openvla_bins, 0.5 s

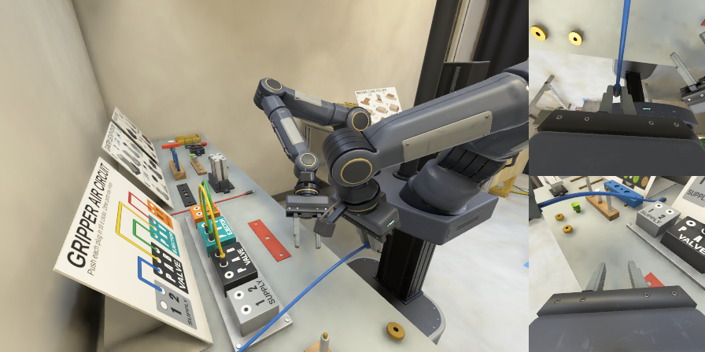R 108 167 600, -6 87 -48, -99 -1 11, 40. L 215 131 486, 40 72 57, -49 -36 80, 12. Base. Camera 468, -4 -90 -42

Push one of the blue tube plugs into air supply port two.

128 128 128 128 128 128 94 172 51 111 117 128 150 0 128 128 128
